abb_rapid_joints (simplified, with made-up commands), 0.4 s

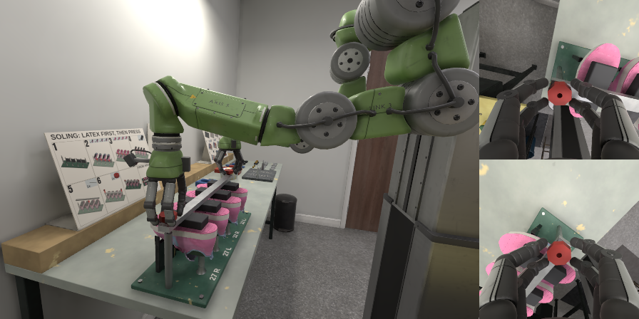R joints 6 -9 56 69 65 -153 -159, 492 -237 997, 0 0 -100, -79 -62 0, 34, tips 19 -25 146, 18 25 146, -18 26 146, -18 -25 146. L joints 4 -24 90 35 45 -128 144, 488 228 997, 0 0 -100, 22 -97 0, 34, tips 18 25 147, 18 -25 146, -18 -25 146, -18 25 146. Torso joints 824. Base. Camera 224 638 1219, 24 -95 -18, -97 -25 5
T_ROB_R: MoveAbsJ [5.6,-9.3,55.6,68.6,64.9,-153.4,-159.0], v10, fine, tool0;
T_ROB_R: g_MoveTo 34.3;
T_ROB_R: Set_thumb [18.5,-25.1,146.3];
T_ROB_R: Set_index [18.4,25.2,146.2];
T_ROB_R: Set_middle [-18.4,25.6,145.9];
T_ROB_R: Set_ring [-18.4,-25.3,146.0];
T_ROB_L: MoveAbsJ [4.2,-23.9,90.4,35.4,45.3,-127.5,144.0], v10, fine, tool0;
T_ROB_L: g_MoveTo 33.7;
T_ROB_L: Set_thumb [18.3,25.1,146.6];
T_ROB_L: Set_index [18.4,-24.6,146.4];
T_ROB_L: Set_middle [-18.4,-25.1,146.4];
T_ROB_L: Set_ring [-18.4,25.1,146.2];
Set_torso [823.6];
Set_base [0.0,0.0,0.0];

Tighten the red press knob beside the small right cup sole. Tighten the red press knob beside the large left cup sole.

T_ROB_R: MoveAbsJ [5.6,-9.1,54.8,69.4,64.5,-152.9,-160.3], v10, fine, tool0;
T_ROB_R: g_MoveTo 33.1;
T_ROB_R: Set_thumb [18.5,-24.1,146.3];
T_ROB_R: Set_index [18.4,24.2,146.2];
T_ROB_R: Set_middle [-18.4,26.0,146.0];
T_ROB_R: Set_ring [-18.4,-26.0,146.2];
T_ROB_L: MoveAbsJ [4.0,-24.3,90.5,35.7,44.7,-127.1,144.5], v10, fine, tool0;
T_ROB_L: g_MoveTo 31.8;
T_ROB_L: Set_thumb [18.3,23.1,146.6];
T_ROB_L: Set_index [18.4,-23.6,146.4];
T_ROB_L: Set_middle [-18.4,-24.1,146.4];
T_ROB_L: Set_ring [-18.4,24.1,146.2];
